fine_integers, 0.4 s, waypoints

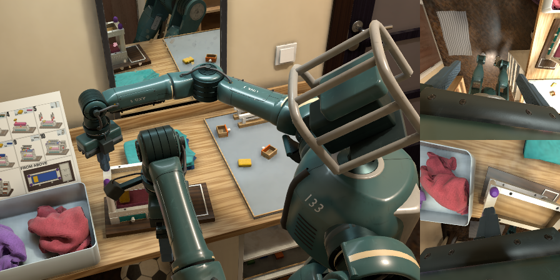R 593 -321 218, 0 0 -100, -79 -61 0, 0. L 405 95 435, 0 0 -100, 0 -100 0, 110. Base. Camera 349 737 1205, -3 -76 -65, -100 6 -1
59280,-32142,21833,-28179,13865,5,0,40536,9515,43513,31409,16,5,11000,0,0,0

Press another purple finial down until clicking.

59700,-35445,21242,-28186,13864,14,8,40580,9525,43465,31412,15,3,11000,5,-7,0
